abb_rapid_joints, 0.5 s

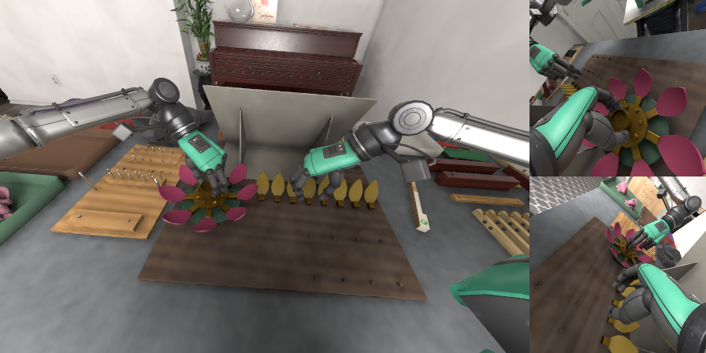R joints 71 93 -56 132 111 -59 -31, 384 -226 116, 0 0 -100, 40 91 0, 33, tips 15 23 125, 24 71 126, 6 71 125, -10 40 66, -21 40 59. L joints 102 19 -93 68 128 -87 -92, 502 0 79, 0 0 -100, 76 65 0, 38, tips 14 -20 124, 24 -73 125, 7 -73 125, -10 -43 56, -22 -42 51. Torso joints 181. Base. Camera 173 -28 428, 66 -25 -70, -29 -95 6
T_ROB_R: MoveAbsJ [70.6,93.1,-55.7,132.4,111.4,-58.6,-31.3], vmax, fine, tool0;
T_ROB_R: g_MoveTo 33.2;
T_ROB_R: Set_thumb [15.0,22.7,124.9];
T_ROB_R: Set_index [24.2,71.2,125.6];
T_ROB_R: Set_middle [5.9,70.7,124.9];
T_ROB_R: Set_ring [-9.9,40.1,65.9];
T_ROB_R: Set_little [-21.4,39.5,59.1];
T_ROB_L: MoveAbsJ [101.5,18.9,-92.9,68.2,128.1,-87.5,-92.0], vmax, fine, tool0;
T_ROB_L: g_MoveTo 37.9;
T_ROB_L: Set_thumb [14.4,-20.3,124.1];
T_ROB_L: Set_index [23.9,-72.9,125.3];
T_ROB_L: Set_middle [6.7,-73.5,125.1];
T_ROB_L: Set_ring [-9.9,-42.7,56.1];
T_ROB_L: Set_little [-22.0,-41.8,51.1];
Set_torso [181.3];
Set_base [0.0,0.0,0.0];

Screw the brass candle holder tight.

T_ROB_R: MoveAbsJ [70.6,93.0,-55.6,132.3,111.3,-58.6,-31.2], vmax, fine, tool0;
T_ROB_R: g_MoveTo 33.3;
T_ROB_R: Set_thumb [14.9,22.0,124.8];
T_ROB_R: Set_index [24.1,71.2,125.6];
T_ROB_R: Set_ring [-9.9,40.1,65.4];
T_ROB_R: Set_little [-21.2,39.5,59.1];
T_ROB_L: MoveAbsJ [101.4,17.2,-92.9,65.9,127.5,-90.3,-95.2], vmax, fine, tool0;
T_ROB_L: g_MoveTo 41.8;
T_ROB_L: Set_thumb [14.2,-17.7,124.3];
T_ROB_L: Set_index [23.9,-75.0,125.2];
T_ROB_L: Set_middle [6.2,-74.8,125.0];
T_ROB_L: Set_ring [-10.0,-42.9,55.9];
T_ROB_L: Set_little [-21.4,-41.0,51.6];
Set_base [-0.2,0.0,0.0];
